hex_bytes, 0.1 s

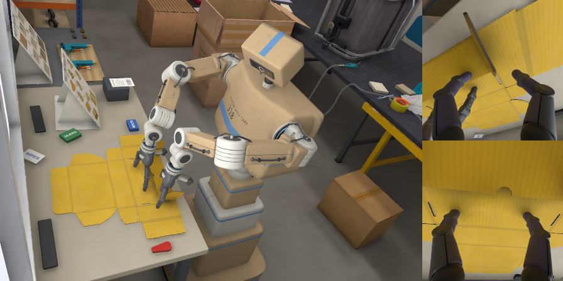R -56 1124 1082, -11 99 -6, 42 -1 -91, 121, tips 0 -71 147, 0 67 149. L 36 1101 965, -18 98 -6, -6 -7 -100, 75, tips 0 44 146, 0 -47 146. Base. Camera 1942, 13 62 77, 98 -21 0

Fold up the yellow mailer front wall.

8008008008008008000008008008008008167F5800804802800800800859800800800800800800800800800
